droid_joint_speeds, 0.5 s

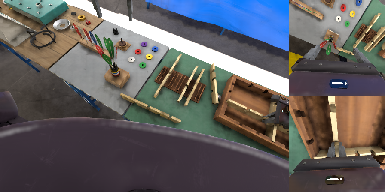R joints 96 87 -122 85 -64 2 20, 366 -559 53, 0 0 -100, 93 -37 0, 12. L joints 131 23 -127 75 -84 40 132, 564 196 365, 0 0 -100, 0 -100 0, 110. Torso joints 813. Base. Camera 116 7 656, 42 7 -91, 17 -99 0

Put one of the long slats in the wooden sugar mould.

[-0.05, -0.03, -0.02, -0.03, 0.07, 0.02, 0.01, 1.00, 0.00, 0.00, 0.00, 0.00, 0.00, 0.00, 0.00, 0.00, 0.000, 0.000, 0.000, 0.000]
